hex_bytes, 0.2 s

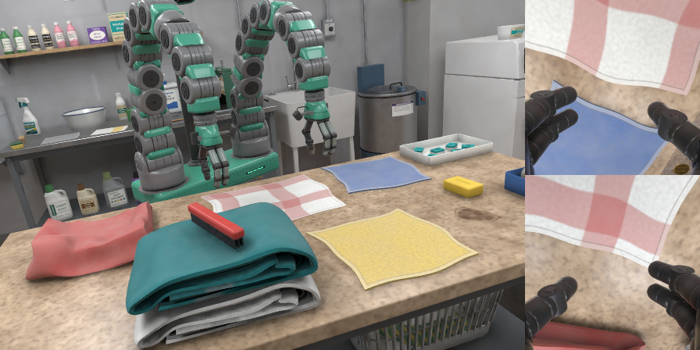R -176 346 1019, -2 100 -5, 55 -3 -84, 64, tips 0 -41 145, 12 40 147, -12 40 147. L 133 345 1183, 0 100 -1, -52 1 85, 64, tips 0 41 145, 12 -40 146, -12 -40 146. Camera 474, -4 33 94, 99 12 0

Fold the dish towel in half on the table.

8986C98B88158309B07E88008008008008008008008008008557B68CC7F280097B7EA800800800800800800800800800
